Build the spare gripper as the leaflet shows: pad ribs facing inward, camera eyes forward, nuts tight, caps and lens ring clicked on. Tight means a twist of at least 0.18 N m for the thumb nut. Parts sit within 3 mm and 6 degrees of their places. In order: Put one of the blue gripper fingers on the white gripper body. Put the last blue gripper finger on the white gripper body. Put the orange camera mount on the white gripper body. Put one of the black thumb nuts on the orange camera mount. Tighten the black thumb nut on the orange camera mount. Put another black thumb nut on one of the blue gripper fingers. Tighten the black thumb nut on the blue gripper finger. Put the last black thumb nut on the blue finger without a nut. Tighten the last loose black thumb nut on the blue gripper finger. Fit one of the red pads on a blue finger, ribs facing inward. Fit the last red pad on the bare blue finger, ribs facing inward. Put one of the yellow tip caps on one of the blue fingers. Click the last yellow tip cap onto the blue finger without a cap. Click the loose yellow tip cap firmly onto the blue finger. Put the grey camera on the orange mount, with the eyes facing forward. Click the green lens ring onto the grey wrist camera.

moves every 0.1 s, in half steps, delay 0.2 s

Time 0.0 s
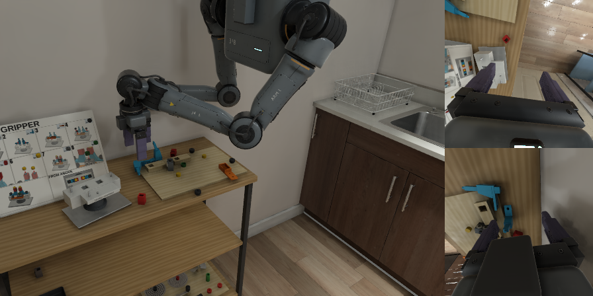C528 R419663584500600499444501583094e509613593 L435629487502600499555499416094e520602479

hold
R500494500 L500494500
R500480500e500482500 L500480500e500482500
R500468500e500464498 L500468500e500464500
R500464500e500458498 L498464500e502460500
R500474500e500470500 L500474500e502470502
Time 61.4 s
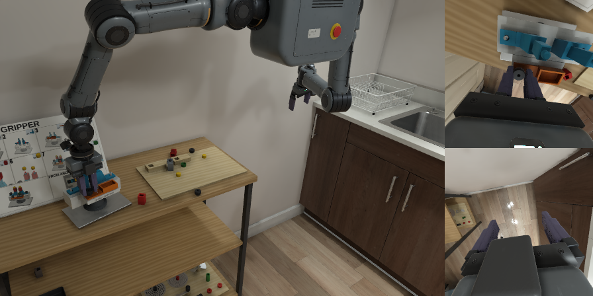C528 R606653670502595531582480554094e613606564 L397663478500600502590499544025e434529462

L502498498498606500500
L502498498498604500500
L502498498500588498500
L502498498500568498515
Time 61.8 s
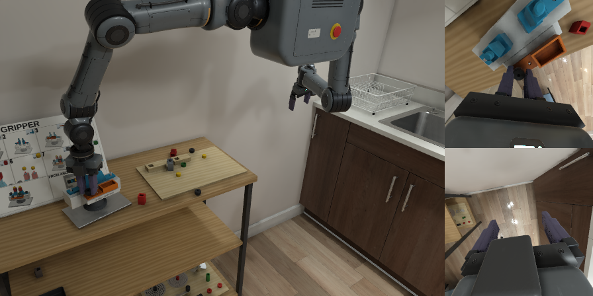C528 R606652670502595531582480554094e613606564 L397663479501600501597499474025e434529462

L502498498500538500507
hold
hold
hold
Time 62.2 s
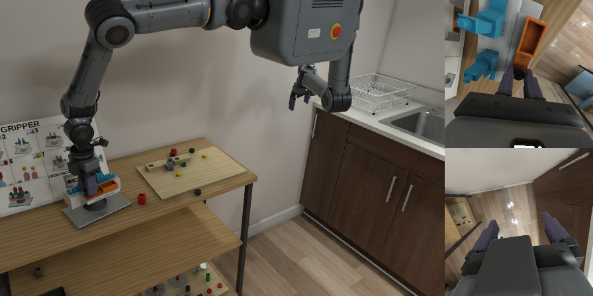C528 R606652670502595531582480554094e613606564 L397663479501600500577499437025e434529462

hold
L498500502500500500500
hold
hold
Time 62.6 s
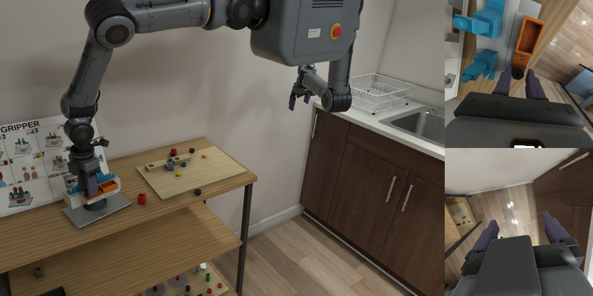C528 R606653670502595531582480554094e613606564 L397663479501600500578499437032e434528462

L500492500
L500486500500496500500
L498486498500470500500
L500492498500440500500
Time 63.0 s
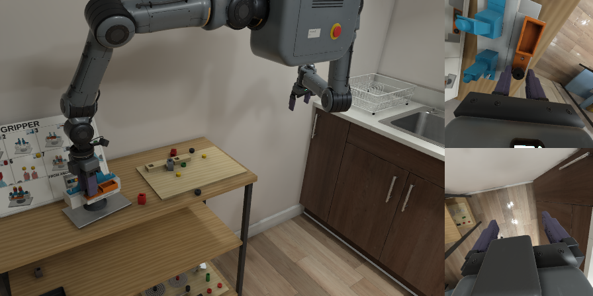C528 R606653670502595531582480554094e613606564 L397662479501600500578499437032e434527462

L500496500500414500500
L500500500500396500500
L500500500500388500500
L500500500500386500500
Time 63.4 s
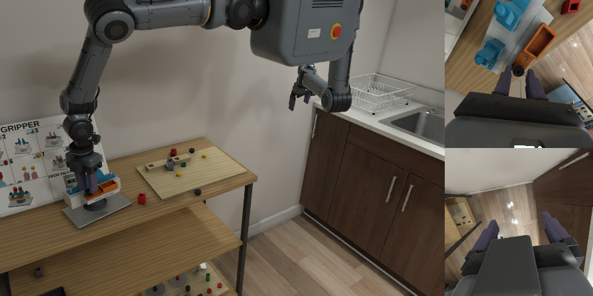C528 R606653670502595531582480554094e613606564 L397660478501600501599499484032e434526462

L500500500500386500500
L500500500500386500500
L500500500500386500500
L500500500500386500500
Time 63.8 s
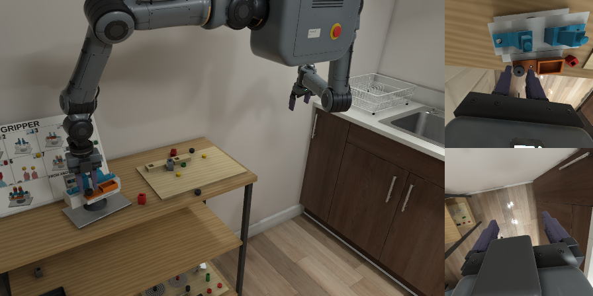C528 R606652670502595531582480554094e613606564 L397660477500600501575499566032e434526462

L500500500500386500500
L500500500500386500500
L500500500500386500500
L500500500500386500500
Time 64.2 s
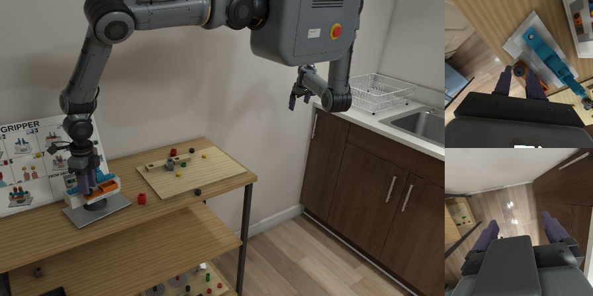C528 R606653670502595531582480554094e613606564 L398660477499600501496499600032e434526462

L500500500500386500500
L500500500500386500500
L500500500500386500500
L500500500500386500500
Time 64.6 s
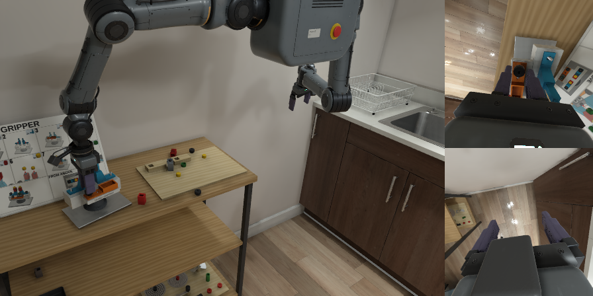C528 R606653670502595531582480554094e613606564 L399660478498600500421499561032e434526462

L500500500500386500500
L500500500500386500500
L500500502500386500500
L500500502500386500500
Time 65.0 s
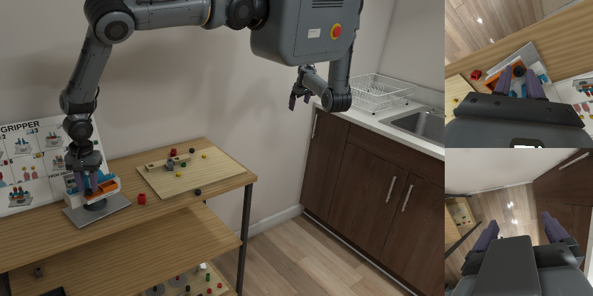C528 R606652670502595531582480554094e613606564 L399660478499600499403499477032e434526462

L502500500500386500500
L502500500500386500500
L500500500500386500500
L498500502500388500500
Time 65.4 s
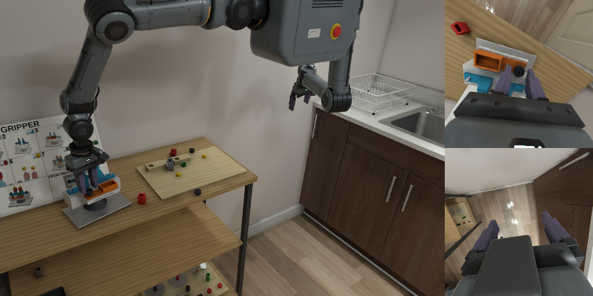C528 R606653670502595531582480554094e613606564 L398660479500600498456498410032e434526462

L500500500500406500500
L500500500500428500500
L500500500500460500500
hold
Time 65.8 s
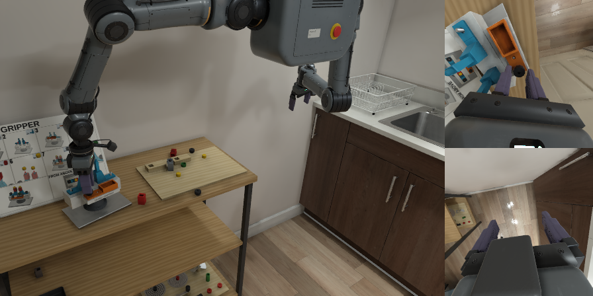C528 R606652670502595531582480554094e613606564 L398660479501600499531498405032e434526462

L500498500500498500500
hold
L500500500
L500502500
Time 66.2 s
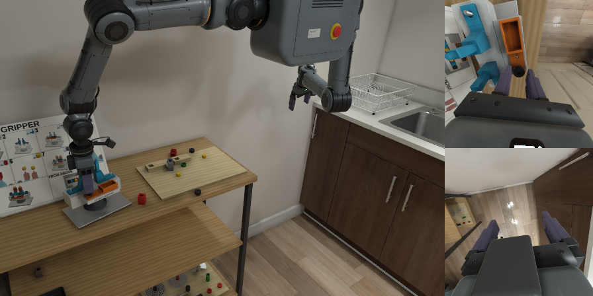C528 R606652670502595531582480554094e613606564 L397660479502600499542498409032e434526462

L500510500
L502518500500500500492
L502514498
hold
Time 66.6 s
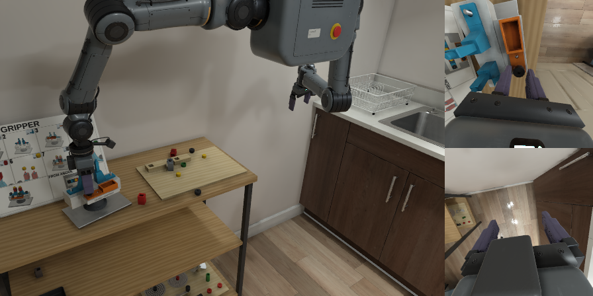C528 R606653670502595531582480554094e613606564 L397662479502600499542498409032e434528462

hold
L500500500500500500492
hold
L500500500500506500500
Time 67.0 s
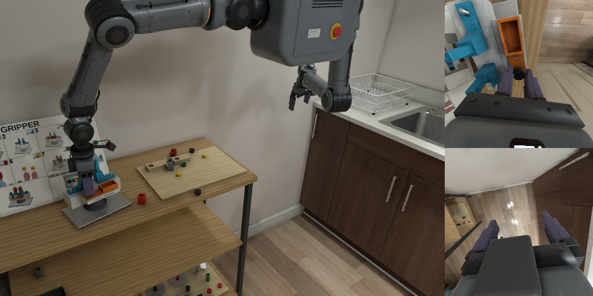C528 R606652670503595531582480554094e613606564 L397663479502600499542498409025e434529462

L500500500500528500500
L500500500500554500500
L500500500500580500500
L500500500500598500500
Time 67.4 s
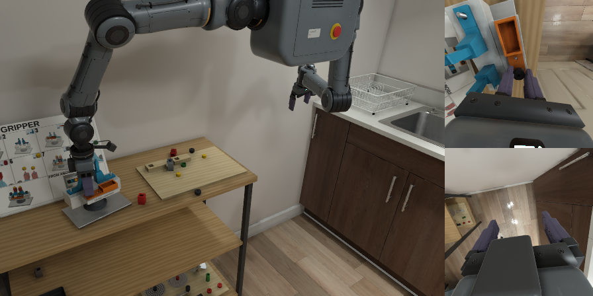C528 R606652670502595531582480554094e613606564 L398663479501600499528498404025e434529462

L500500500500604500500
L500500500500606500500
L500500500500606500500
L500500500500606500500
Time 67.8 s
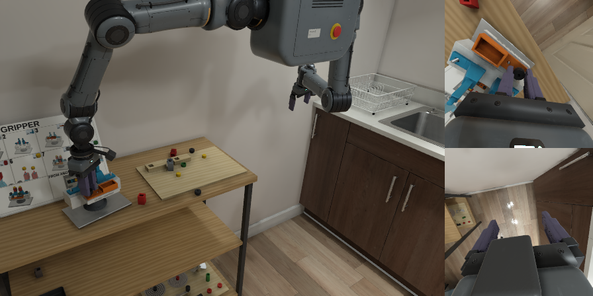C528 R606653670502595531582480554094e613606564 L398663479500600498455498411025e434529462

L500500502500606500500
L500500502500606500500
L502500502500606500500
L502500502500606500500
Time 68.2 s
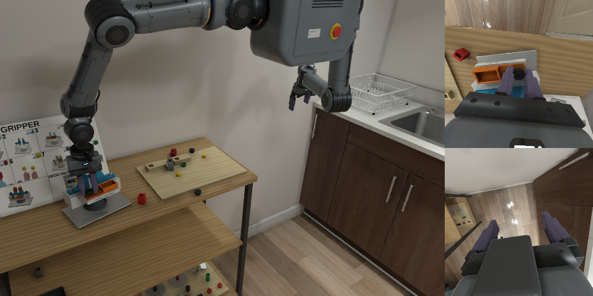C528 R606653670502595531582480554094e613606564 L399663478499600499404498472025e434529462

L502500502500608500500
L502502502500608500500
L502502502500606500500
L502502502500606500500
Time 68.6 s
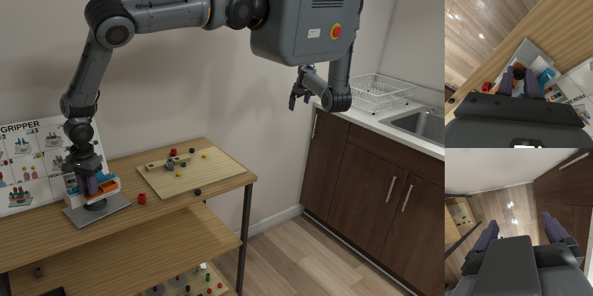C528 R606653670502595531582480554094e613606564 L398663478498600500420498560025e434529462

L502502502500606500500
L502502502500606500500
L504502500500606500500
L504502500500606500500
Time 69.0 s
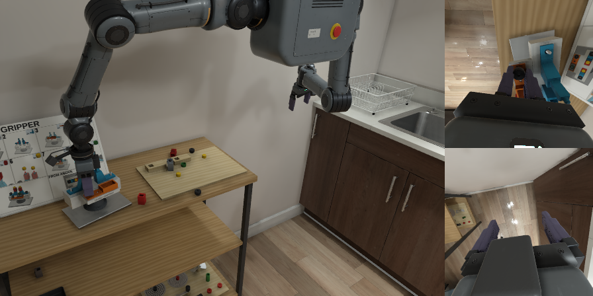C528 R606653670502595531582480554094e613606564 L398663477498600501479498598025e434529462

L504500500498606498500
L504500500498606498500
L504500500500606500500
L504500498500608500500
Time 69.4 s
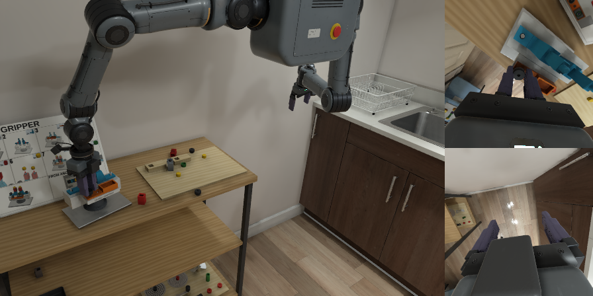C528 R606653670502595531582480554094e613606564 L397663478500600502557499582025e434529462

L502500498500608500500
L502500498498606500500
L502500498498606500500
L502500498500604500500
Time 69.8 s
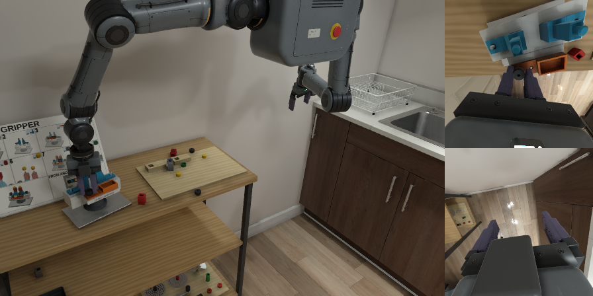C528 R606652670502595531582480554094e613606564 L397663478501600502599499513025e434529462

L500500498500588500500
L500500498498566500514
L500500498498536500507
L500500498500512500500
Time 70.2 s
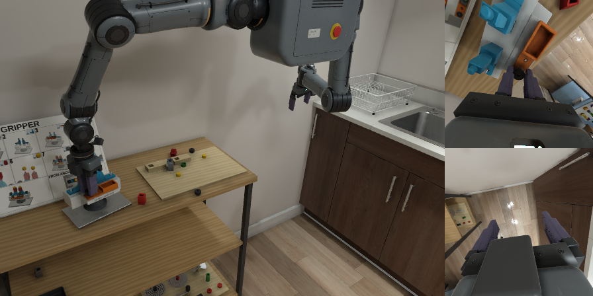C528 R606652670502595531582480554094e613606564 L397663479501600500580499440025e434529462

hold
hold
L500492502
L500484502500494500500
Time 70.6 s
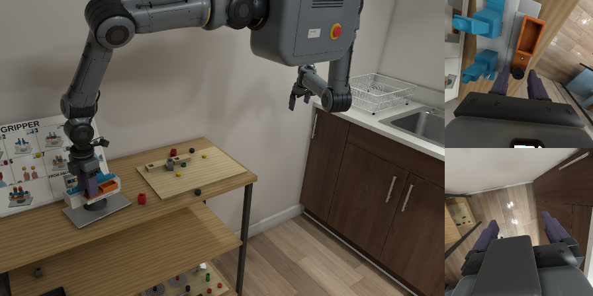C528 R606652670502595531582480554094e613606564 L397663479501600500577499436033e434529462

L500486500500470500500
L500492498500442500500
L500498498500414500500
L498500500500394500500
